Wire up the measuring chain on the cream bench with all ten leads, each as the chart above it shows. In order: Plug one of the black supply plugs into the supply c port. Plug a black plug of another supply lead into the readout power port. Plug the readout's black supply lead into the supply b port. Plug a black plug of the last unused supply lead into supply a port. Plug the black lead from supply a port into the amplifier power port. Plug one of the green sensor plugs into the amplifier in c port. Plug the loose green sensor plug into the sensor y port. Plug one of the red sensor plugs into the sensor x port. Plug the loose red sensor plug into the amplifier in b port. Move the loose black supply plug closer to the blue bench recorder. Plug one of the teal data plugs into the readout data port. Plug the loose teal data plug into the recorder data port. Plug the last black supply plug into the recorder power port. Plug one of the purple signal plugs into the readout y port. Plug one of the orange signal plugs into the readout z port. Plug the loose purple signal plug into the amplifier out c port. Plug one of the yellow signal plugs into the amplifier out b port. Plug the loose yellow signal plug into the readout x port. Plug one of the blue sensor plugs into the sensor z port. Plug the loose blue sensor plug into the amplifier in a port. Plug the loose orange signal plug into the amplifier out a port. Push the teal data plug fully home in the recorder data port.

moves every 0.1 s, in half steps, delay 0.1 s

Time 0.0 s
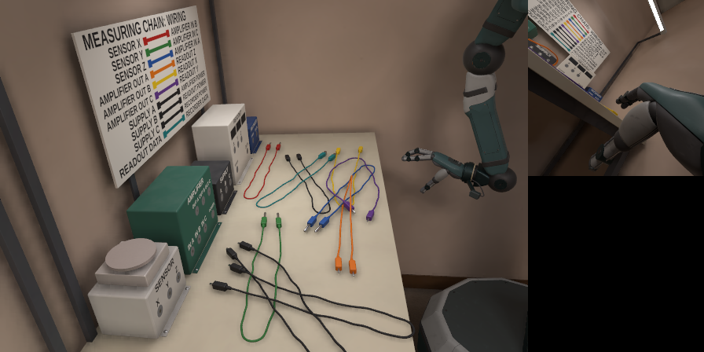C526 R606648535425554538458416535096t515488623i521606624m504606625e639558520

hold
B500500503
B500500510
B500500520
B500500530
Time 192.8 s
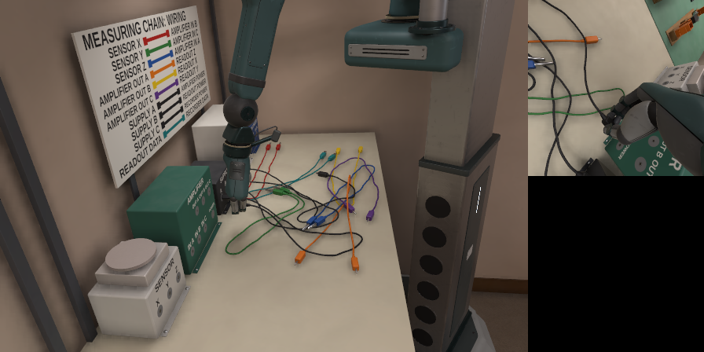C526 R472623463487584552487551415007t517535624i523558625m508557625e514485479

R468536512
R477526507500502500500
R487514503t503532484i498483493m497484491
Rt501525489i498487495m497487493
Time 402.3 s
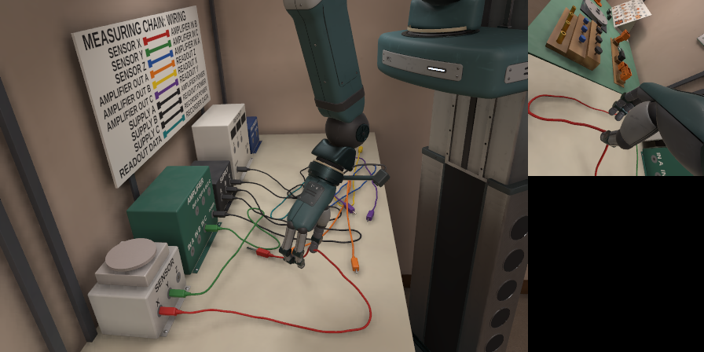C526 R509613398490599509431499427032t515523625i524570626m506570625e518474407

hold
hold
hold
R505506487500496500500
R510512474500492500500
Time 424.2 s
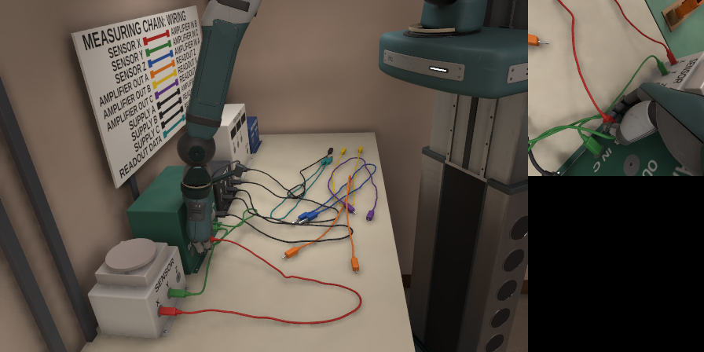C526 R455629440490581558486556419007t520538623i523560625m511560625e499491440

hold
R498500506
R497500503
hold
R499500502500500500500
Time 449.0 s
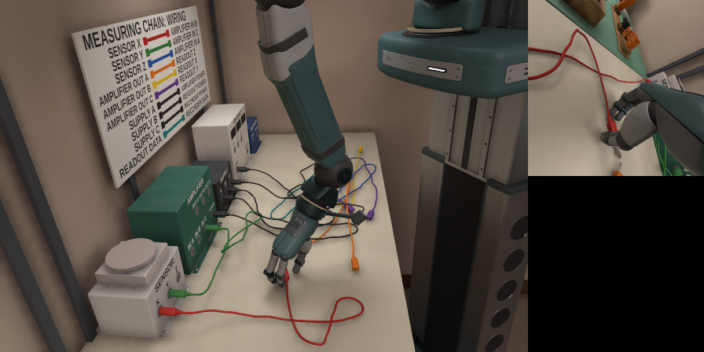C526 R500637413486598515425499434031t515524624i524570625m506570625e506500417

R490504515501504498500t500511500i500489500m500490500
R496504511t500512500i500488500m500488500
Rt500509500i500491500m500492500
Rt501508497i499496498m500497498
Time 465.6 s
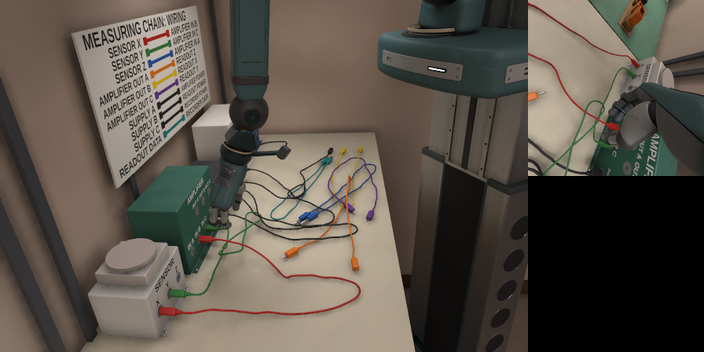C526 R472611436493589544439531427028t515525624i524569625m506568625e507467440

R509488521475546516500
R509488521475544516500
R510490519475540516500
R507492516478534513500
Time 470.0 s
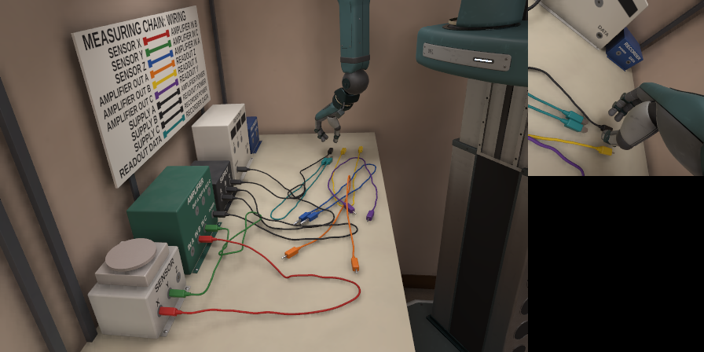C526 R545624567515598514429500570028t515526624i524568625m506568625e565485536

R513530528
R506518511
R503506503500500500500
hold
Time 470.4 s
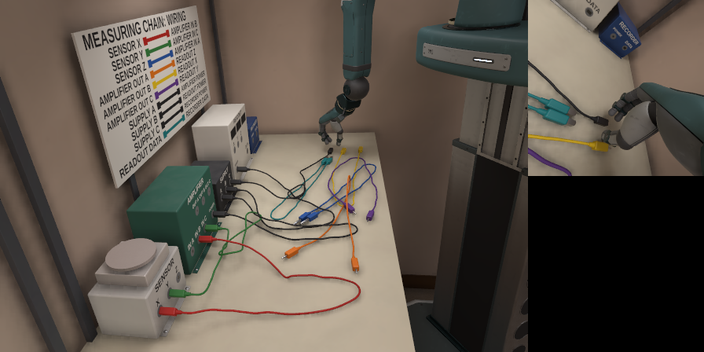C526 R547629573515598514431500573028t515526624i524568625m506568625e567490538

hold
R492506503500498500500t500497500i500502500m500503500
R483512504
R483520504502496501500i500502500
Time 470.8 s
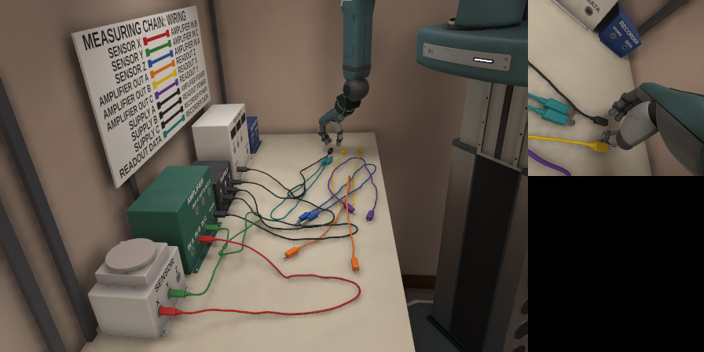C526 R546630574515598514431500572030t515524624i524569625m506570625e566491538

R486526503
R493526502
R497520501
R500510500
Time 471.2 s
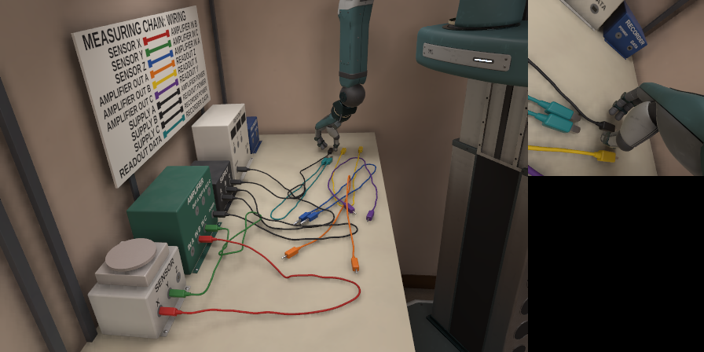C526 R544636574515598515430500571033t515523624i524571625m507571625e565497538

hold
R500500500
Rt500504500i500495500m500495500
hold
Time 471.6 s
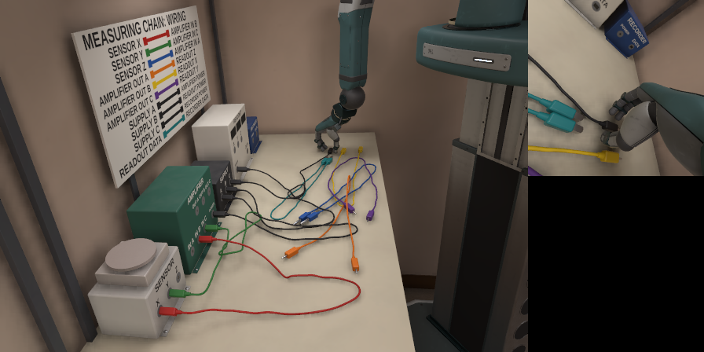C526 R544637574515598515430499571031t515523624i524570625m506570625e565497538

Rt500504500i500495500m500495500
Rt500504500i500495500m500495500
Ri500495500m500495500
Rt500503500i500495500m500495500
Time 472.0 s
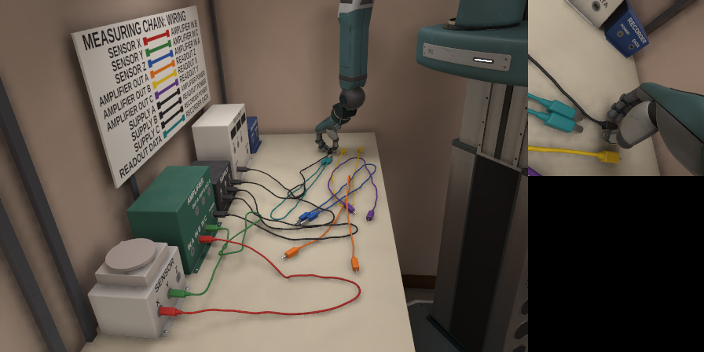C526 R544637574515598515430499571019t515528624i524563625m506563625e565497538

Rt500503500i500495500m500495500
Rt500504500i500495500m500495500
Rt500499500i500499500m500499500
Rt501513496i499495498m499494497
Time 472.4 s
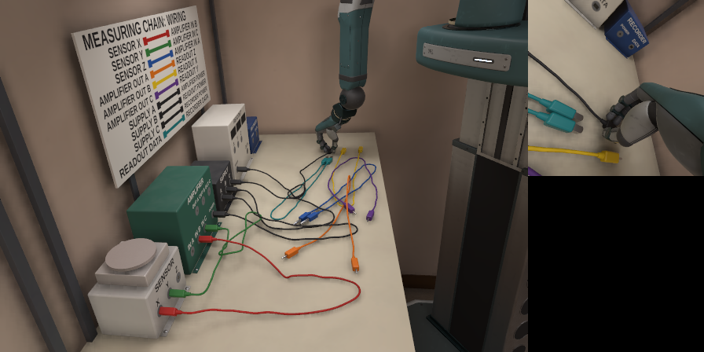C526 R544637574515598515430499571013t515530624i524557625m507559626e565497538

Rt503527489i497489495m499488493
Rt504535483i497484492m499484490
Rt503532484m499484491
Rt503532485i496482492m498483492
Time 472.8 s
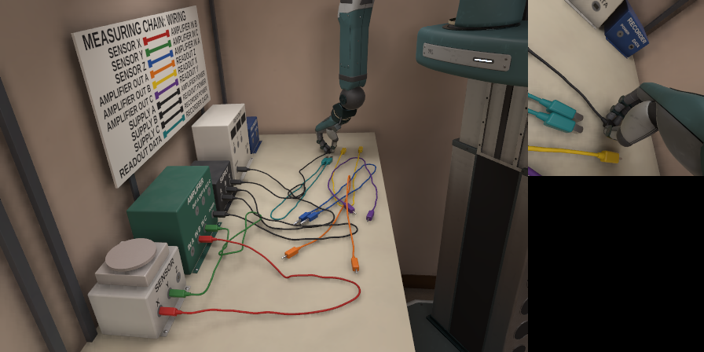C526 R544637574515598515430499571008t516534623i525556624m508558624e565497538

Ri495483493
hold
hold
R500484500
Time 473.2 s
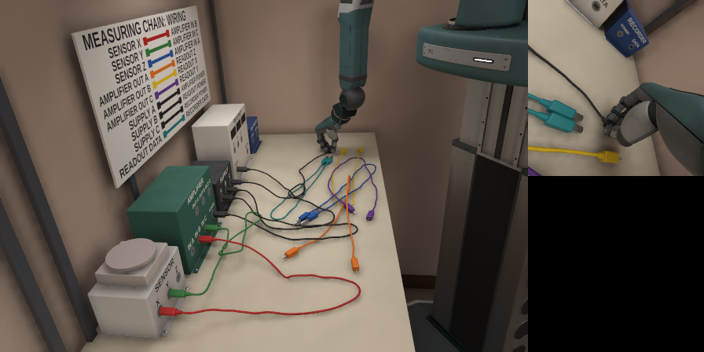C526 R544637574515598515430499571007t516534623i522557625m503556624e565497538

R500468500
R500460500
R500456500t502533484i498481491m502486492
R500456500
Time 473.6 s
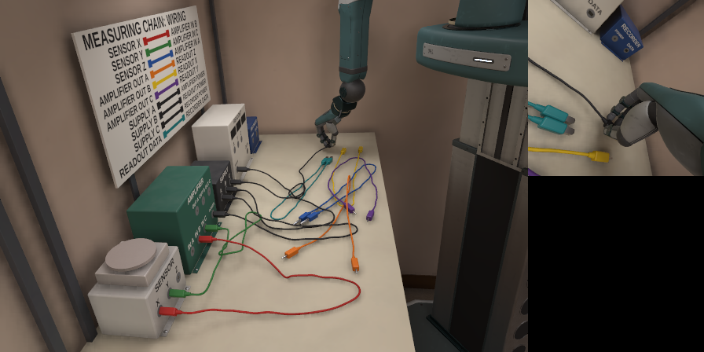C526 R544628574514598515430499571007t515534623i525557625m503556624e565489537

R501460498
R501476498t504522489i495493498m502487494
Rt503508497i497497500m501493498
Rt499478511i500510505m502512507
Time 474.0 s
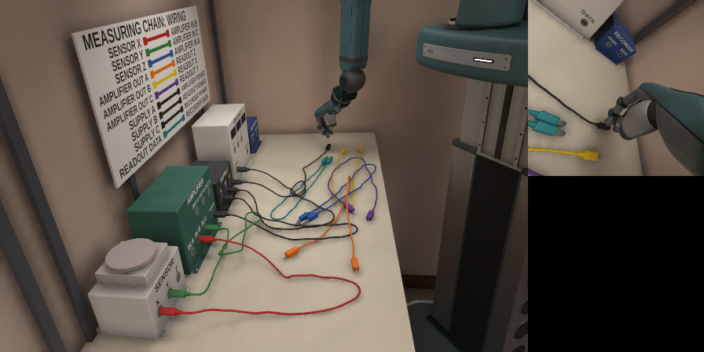C526 R544623574515598515430499571000t515558614i523546622m504543619e566484536

Rt500480510i502509504m501513507
hold
Rt499478508i501507501m501513505
R510480497501498496500t499469508i501515501m501519504
R524452494503494493500t498468507i502516502
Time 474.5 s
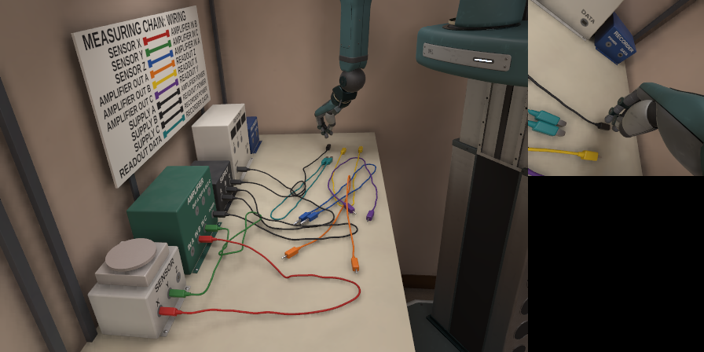C526 R544623574515598515430500571000t516557616i524551624m505547621e566482536

R540424492504490489500t498467508m501517504
R551404490505486482500i500509502m501512503
R556396489505486482500t500493501i499504500
R557394490505486482500
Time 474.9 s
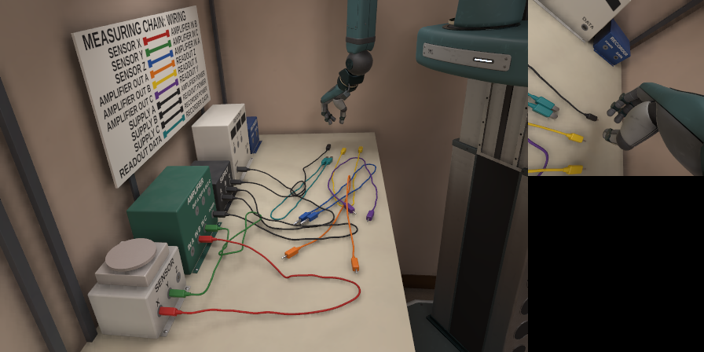C526 R553605572523595521424504565026t514526623i526567626m506567625e574463531

R550408492502488484500t501500501i499500499
R542428493501490486500
R527456498i499500500
R513484501500498496500
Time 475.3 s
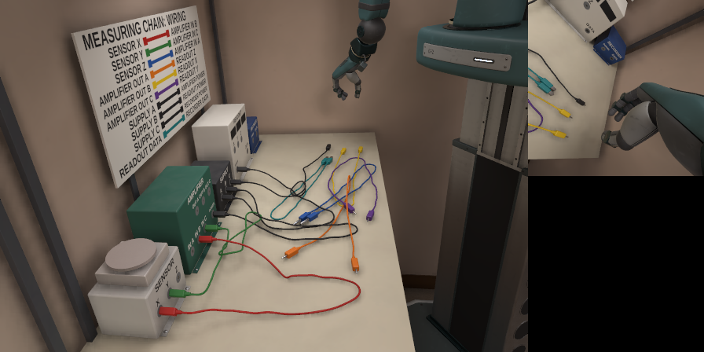C526 R563586570531592525420511559028t515525624i524568625m506569626e581448523

hold
hold
R490524509499506504500
R478552519498510510500
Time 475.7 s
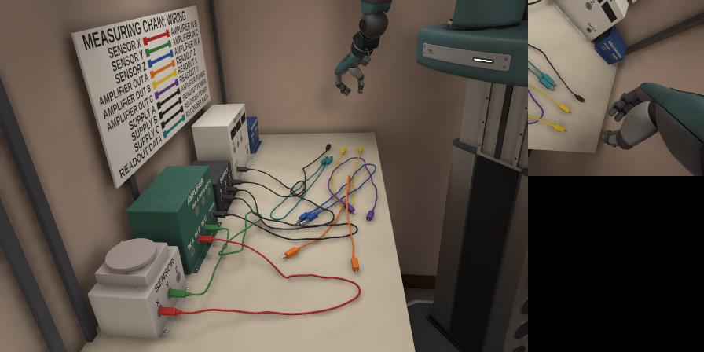C526 R564586571531592525420511559028t515525624i524568626m506569626e580449524

R466576527498514512500
R457592533496516516500
R455602534495518518500
R455604532495518518500
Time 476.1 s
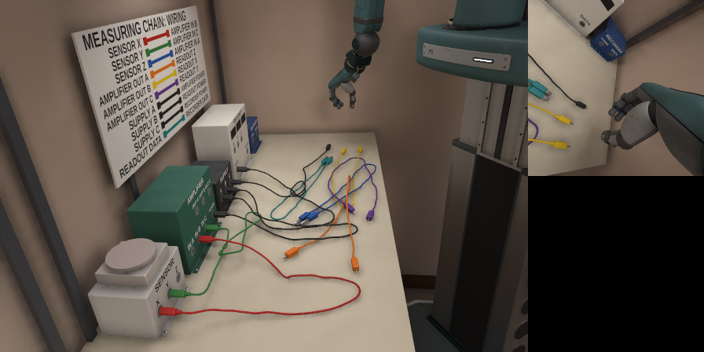C526 R556604577524595519426506567028t515525624i524568626m506569626e574468534

R459598527498514516500
R467588519499512513500
R479568511499508508500
R489548506500504504500
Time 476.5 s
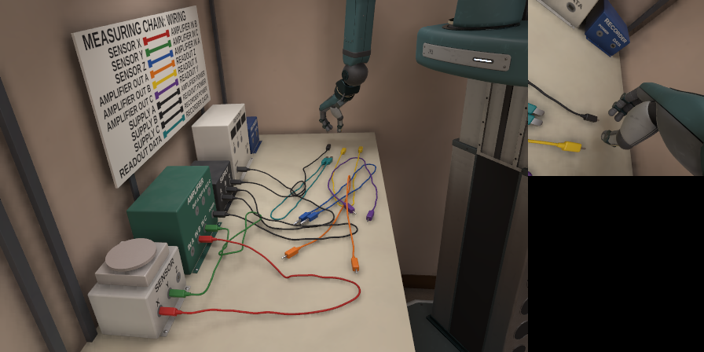C526 R548625582517598514433501574028t515525624i524568626m506569626e570488539

R495526502
hold
hold
hold
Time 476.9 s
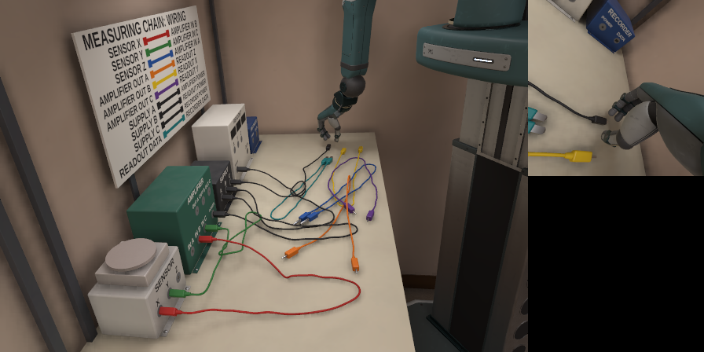C526 R547629583515598514434500575028t515525624i524568626m506569626e569491539

R491508501500498500500t500498500i500502500m500502500
R482516502
R480524501500496500500
R485530501
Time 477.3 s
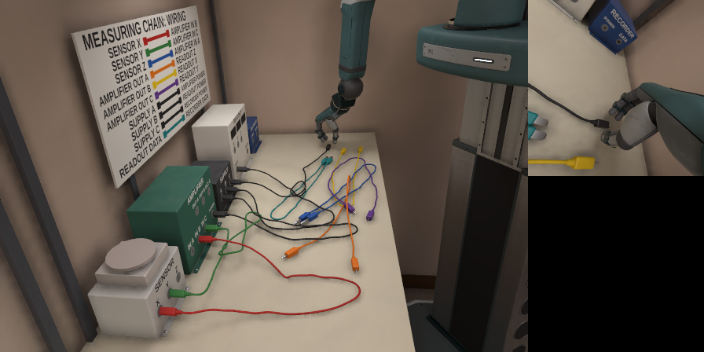C526 R544633583515598514432500574032t515523624i524570626m506570626e568495539

R491528501
R498522499
R500512500500500500500
hold
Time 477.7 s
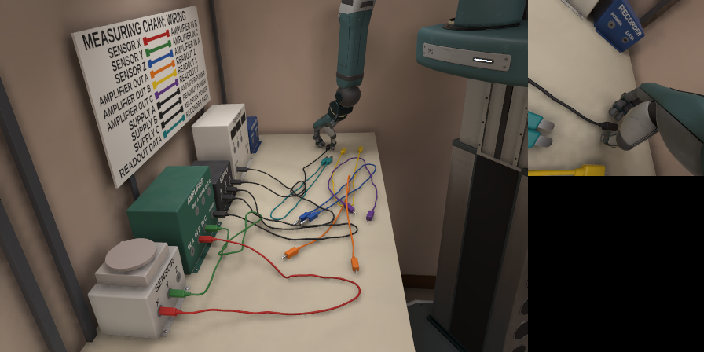C526 R543637583515598514432499573032t515523624i524570625m506571626e567499539

Rt500512500i500488500m500487500
hold
Rt500507500i500493500m500494499
Rt501510497i499495498m500496497
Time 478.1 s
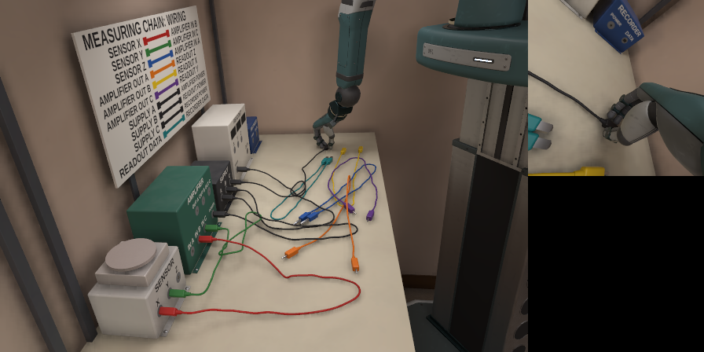C526 R543637583515598515432499573013t515532625i524561626m506560626e567499539

Rt503523491i498490496m499490494
Rt504533483i497484493m499483491
hold
Rt503531484i498482492m498482491
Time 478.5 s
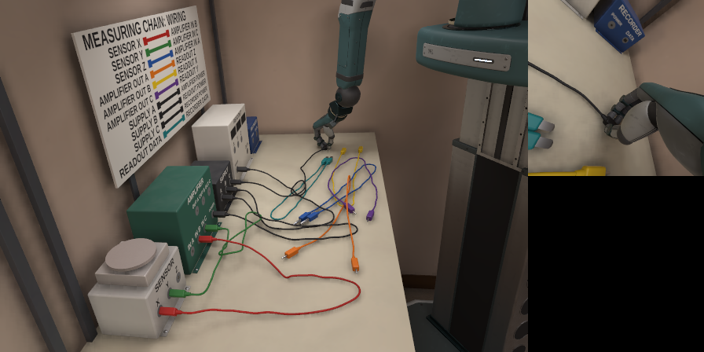C526 R543637583515598514432499573008t516537623i522560625m508560624e567499539

Ri498482493
hold
hold
Rm505485493
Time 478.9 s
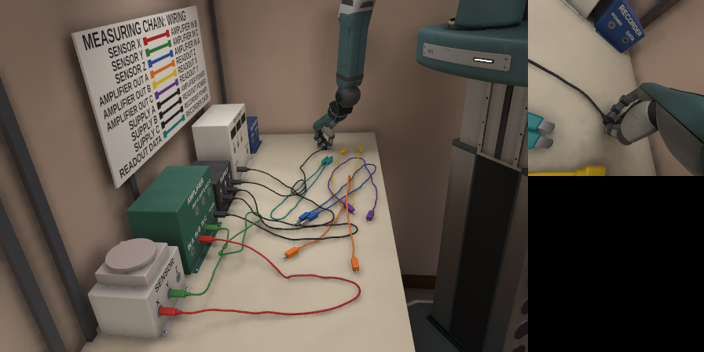C526 R543637583515598514432499573007t516536623i523559625m500557624e567499539

hold
R502492501
R503478499t500530485i497484493m497485492
R502462501t499526488i498486494m496488493
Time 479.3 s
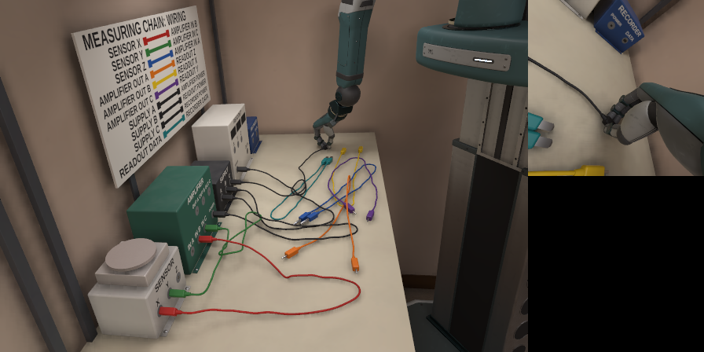C526 R543635583515598514432500573007t516536623i523559625m508559625e567497539

R502450501t499519492i499490496m498491495
R500450500t500516494i499491497m500492497
R500454500t501517493m499491496
R500468500t501519493i499491497m499489496
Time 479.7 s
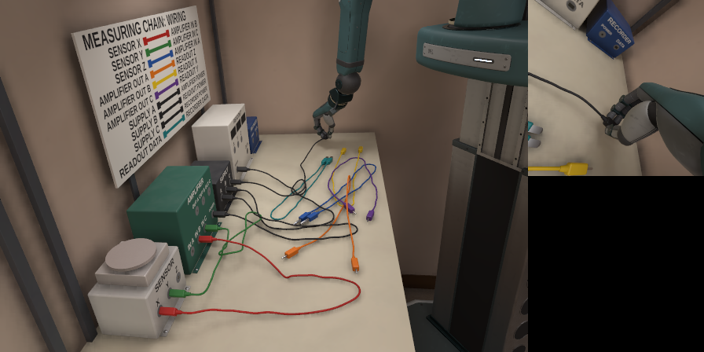C526 R543625583515598514432500573009t514536623i523559625m507560625e568487538

Rt501520492i499490496m499488495
R500498500t502522492i499489496
Rt502523491i498488496m498487494
hold
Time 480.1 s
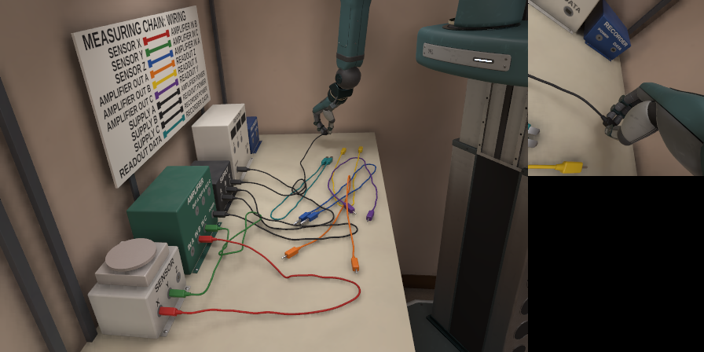C526 R543623583515598514432500573008t514536623i524558625m507560625e568485538

B505500500
B518500500
R498500499t502521492i498490496m500488495 B533500500
B545500500
